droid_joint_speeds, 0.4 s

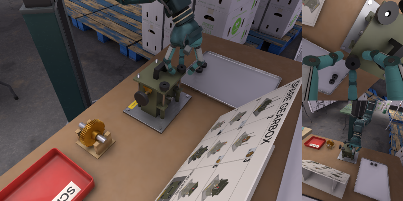R joints 57 12 94 8 -67 169, 333 -359 164, 0 0 -100, -70 72 0, 46, tips 0 -31 152, 28 16 152, -27 16 152. Torso joints 805. Base. Camera 120 -893 571, 14 69 -70, 98 -19 1

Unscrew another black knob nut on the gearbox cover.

[-0.01, 0.01, -0.01, -0.01, -0.01, 0.02, 0.74, 0.000, 0.012, 0.000, -0.013, -0.009, 0.000, 0.013, -0.007, 0.000, 0.000, 0.000, 0.000, 0.000]
